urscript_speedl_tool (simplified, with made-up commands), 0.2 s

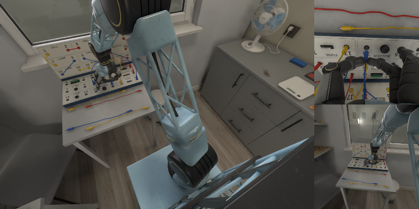R -319 619 670, -12 98 18, -91 -4 -41, 4, tips 0 -16 159, 30 94 176, 0 11 161, -30 94 176. Base. Camera 692, 0 80 60, 100 0 0

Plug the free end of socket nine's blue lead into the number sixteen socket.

speedl(in_tool([0.002, -0.002, 0.007, 0.00, 0.00, 0.00]), a=5)
rq_move(255)
set_thumb([0.000, 0.000, 0.000])
set_index([0.000, 0.000, 0.000])
set_middle([0.000, 0.000, 0.000])
set_ring([0.000, 0.000, 0.000])
set_base([0.000, 0.000, 0.00])
